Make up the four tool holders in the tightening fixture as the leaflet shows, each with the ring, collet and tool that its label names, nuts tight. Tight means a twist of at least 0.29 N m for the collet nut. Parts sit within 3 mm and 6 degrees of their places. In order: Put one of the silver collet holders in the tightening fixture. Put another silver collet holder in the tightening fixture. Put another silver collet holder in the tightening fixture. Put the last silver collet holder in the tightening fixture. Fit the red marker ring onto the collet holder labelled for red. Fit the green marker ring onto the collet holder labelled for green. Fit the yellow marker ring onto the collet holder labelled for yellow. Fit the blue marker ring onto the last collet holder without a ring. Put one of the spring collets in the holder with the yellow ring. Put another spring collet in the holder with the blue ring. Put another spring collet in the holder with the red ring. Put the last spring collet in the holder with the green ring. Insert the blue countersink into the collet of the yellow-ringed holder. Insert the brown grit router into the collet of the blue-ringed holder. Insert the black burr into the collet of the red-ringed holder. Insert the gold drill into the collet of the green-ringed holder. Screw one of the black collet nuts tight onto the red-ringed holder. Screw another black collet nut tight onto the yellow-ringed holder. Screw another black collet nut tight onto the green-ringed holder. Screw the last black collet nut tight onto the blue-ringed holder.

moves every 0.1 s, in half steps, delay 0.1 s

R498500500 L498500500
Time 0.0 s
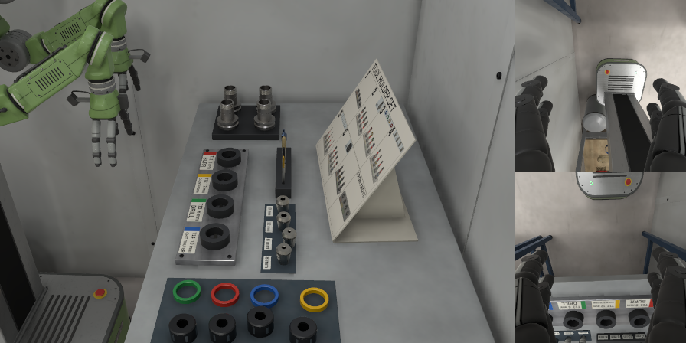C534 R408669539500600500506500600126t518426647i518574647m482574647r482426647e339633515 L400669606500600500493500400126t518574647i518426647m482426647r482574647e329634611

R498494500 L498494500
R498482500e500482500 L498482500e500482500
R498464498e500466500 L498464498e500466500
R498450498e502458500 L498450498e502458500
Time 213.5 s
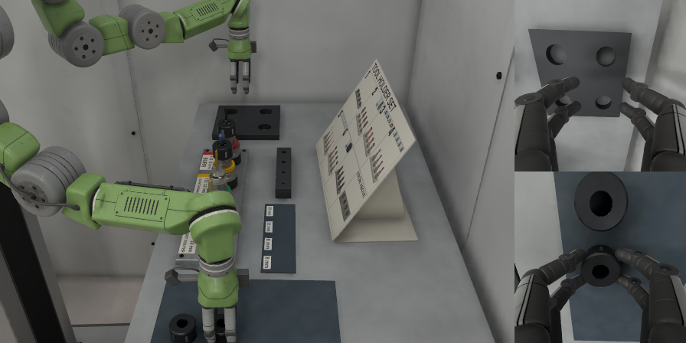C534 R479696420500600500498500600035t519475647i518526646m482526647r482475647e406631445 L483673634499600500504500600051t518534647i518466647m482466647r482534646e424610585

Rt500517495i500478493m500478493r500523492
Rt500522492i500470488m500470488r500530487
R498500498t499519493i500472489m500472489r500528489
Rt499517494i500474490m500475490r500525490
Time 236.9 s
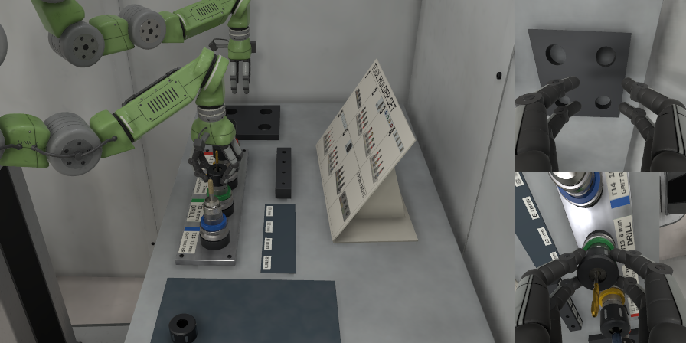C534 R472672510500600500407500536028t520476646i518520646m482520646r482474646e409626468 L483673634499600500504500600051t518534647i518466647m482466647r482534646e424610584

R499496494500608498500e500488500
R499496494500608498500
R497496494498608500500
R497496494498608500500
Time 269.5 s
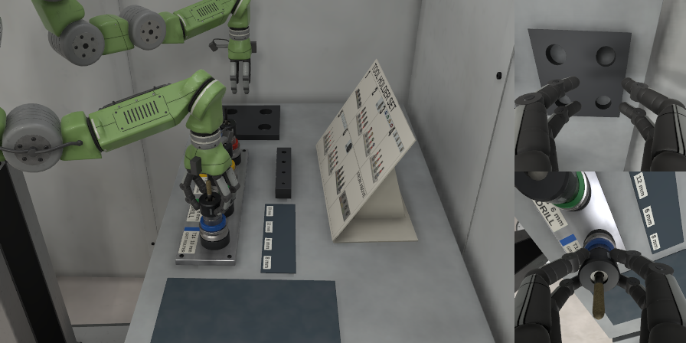C534 R472672483500600500589500455024t520479645i518520646m482524646r482473646e398616457 L483673634499600500504500600051t518534647i518466647m482466647r482534646e424611585

R496478499t500500499
R498460498t500499500i500500499m500500499r500500499
R498436498t499492500i500509500m500507500r500494500
R497418496t499484500i500517500m500514500r500486500
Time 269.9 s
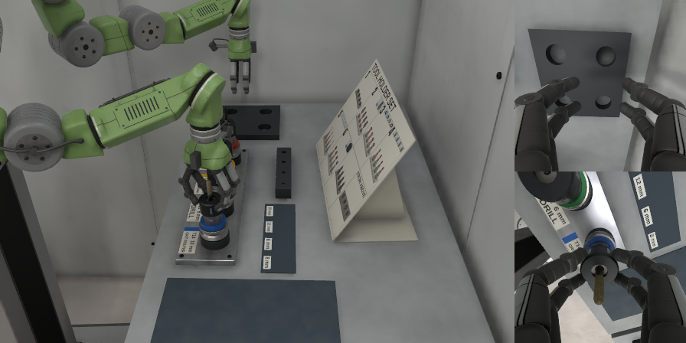C534 R471668483500600499590500456030t520477645i518523646m482526646r482471646e399615457 L483673634499600500504500600051t518534647i518466647m482466647r482534646e424611585

R500418498t499486501i500515501m500511501r500490501
R501430496500498502500t499493501r500496501
R515450488500488502500i500503500r500501500
R529468476500472500500r500501500
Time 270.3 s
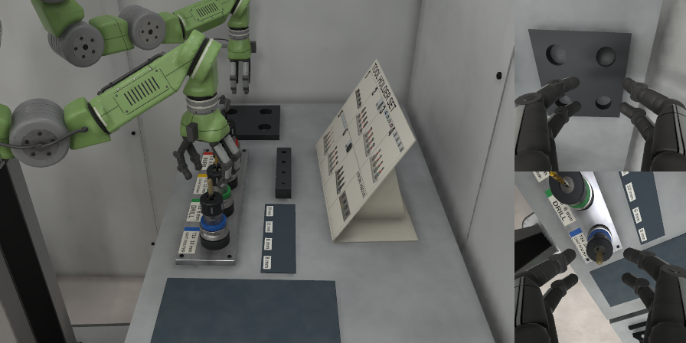C534 R471652482500600500590500456059t519462646i518538646m482538646r482461647e402614458 L483673634499600500504500600051t518534647i518466647m482466647r482534646e424611585

R548486455500448500500
R562496435500426500500
R561504415500412500500
R552508402500406500500
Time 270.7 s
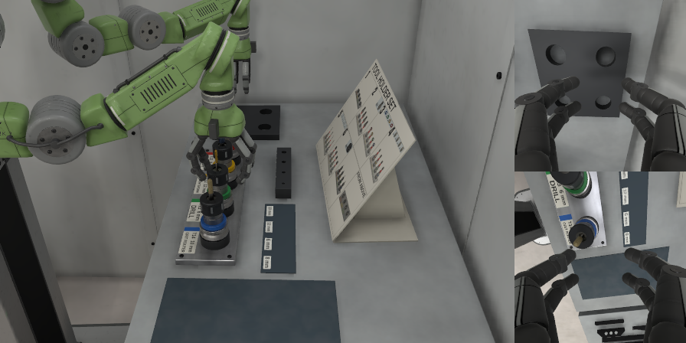C534 R483648472500600500600500498060t519462647i518538646m482538647r482462647e414613457 L483673634499600500504500600051t518534647i518466647m482466647r482534646e424611585

R533510397500410500500e527504472
R515508401500418498500e512498472
R502506421500438498500e501500478
R497506446500458498500e498504484
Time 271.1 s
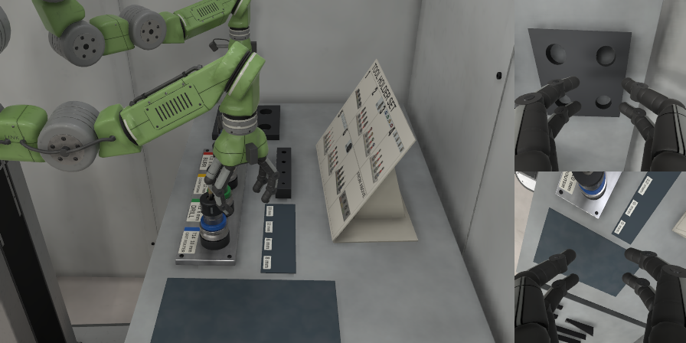C534 R490650454499600500586501552060t519462647i518538646m482538647r482462647e417613453 L483673634499600500504500600051t518534647i518466647m482466647r482534646e424610585

R496504472498478498500e499504492
Re502502498
R498500498
hold
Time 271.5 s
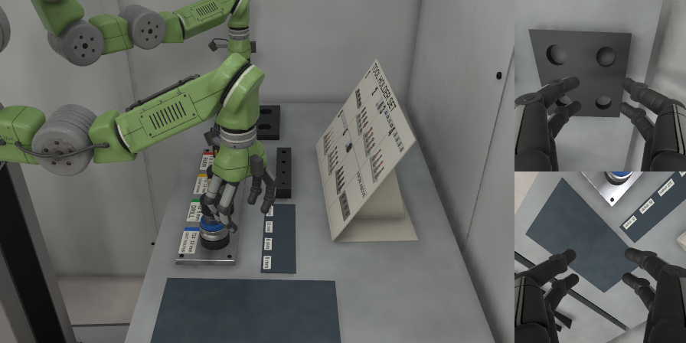C534 R490651447500600500573500568060t519462647i518538646m482538647r482462647e417614451 L483673634499600500504500600051t518534647i518466647m482466647r482534646e424610585

hold
hold
hold
hold
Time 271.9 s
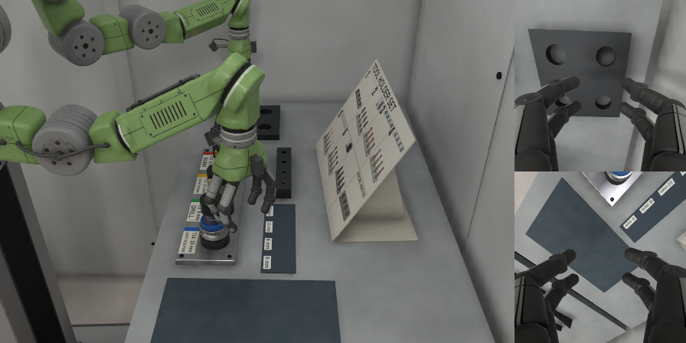C534 R490651447500600499574501568060t519462647i518538646m482538647r482462647e417614451 L483673634499600500504500600051t518534647i518466647m482466647r482534646e424610585

hold
hold
hold
hold
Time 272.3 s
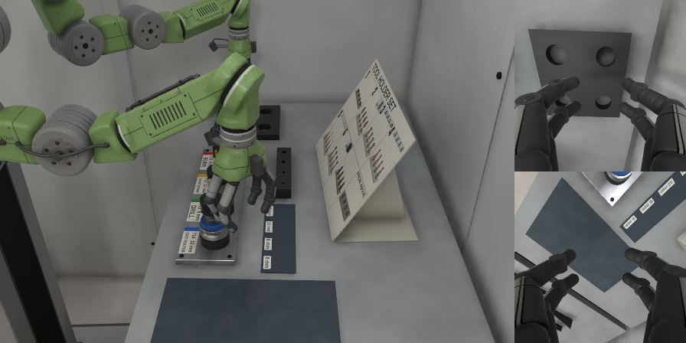C534 R490651447500600499574501568060t519462647i518538646m482538647r482462647e417614451 L483673634499600500504500600051t518534647i518466647m482466647r482534646e424610585

hold
hold
hold
hold
R498498498
done
